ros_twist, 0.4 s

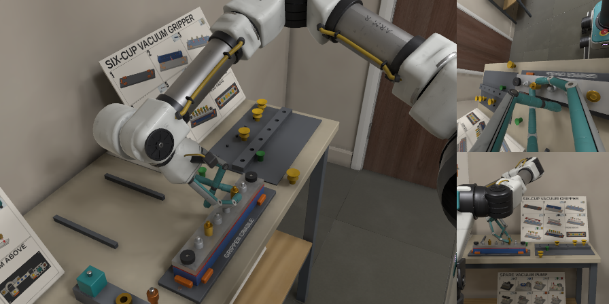R 466 -212 75, -36 -58 -73, 35 64 -68, 41, tips 0 53 154, 13 6 199, -13 6 199. Base. Camera 149 382 659, 39 -71 -59, -88 -47 -2

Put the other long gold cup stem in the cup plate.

twist: {linear: {x: 0.001, y: 0.001, z: -0.006}, angular: {x: 0.00, y: 0.00, z: 0.00}}
gripper: {position: 0.026}
thumb: {thumb_x: 0.000, thumb_y: 0.000, thumb_z: 0.000}
index: {index_x: 0.000, index_y: 0.000, index_z: 0.000}
middle: {middle_x: 0.000, middle_y: 0.000, middle_z: 0.000}
cmd_vel: {linear: {x: 0.000, y: 0.000}, angular: {z: 0.000}}
